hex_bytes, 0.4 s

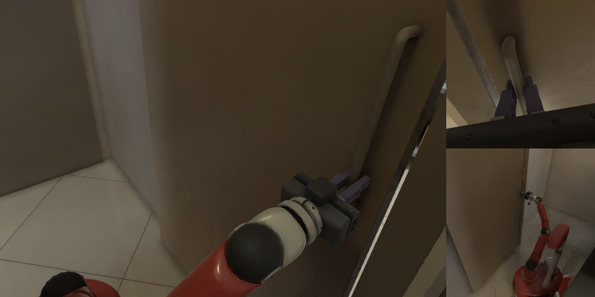R 235 353 429, 79 -10 60, -60 0 80, 14. Camera 1363, 2 57 82, 100 -4 0

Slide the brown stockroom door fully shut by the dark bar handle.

7F97917FD800800800FEF
